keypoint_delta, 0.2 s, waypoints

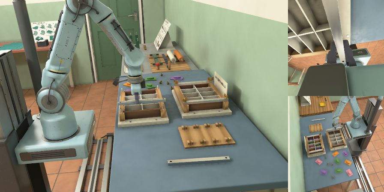R -65 490 1123, -1 100 0, 6 0 -100, 17. Base. Camera 603, -3 39 92, 100 7 0

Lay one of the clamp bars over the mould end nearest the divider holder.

R500501499501501483499501517 B500500500
